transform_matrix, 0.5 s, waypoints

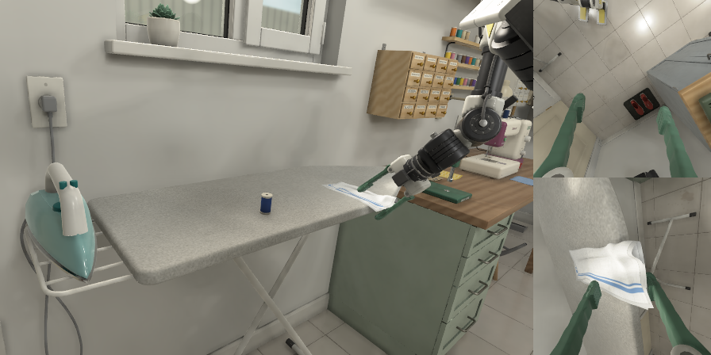R 161 -700 885, 46 -44 -77, -56 53 -64, 77. L 508 401 1150, 0 0 -100, 0 100 0, 124. Camera 405 237 1222, 7 -95 -31, -99 -10 9
right matrix: -0.690 -0.557 0.463 0.161 -0.724 0.528 -0.444 -0.700 0.003 -0.642 -0.767 0.885; gripper: 0.077
left matrix: -1.000 -0.001 0.000 0.508 -0.001 1.000 0.001 0.401 0.000 0.001 -1.000 1.150; gripper: 0.124

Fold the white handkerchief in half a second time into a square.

right matrix: -0.691 -0.556 0.463 0.149 -0.723 0.529 -0.444 -0.688 0.002 -0.642 -0.767 0.894; gripper: 0.004
left matrix: -1.000 -0.001 0.000 0.507 -0.001 1.000 0.000 0.401 0.000 0.000 -1.000 1.149
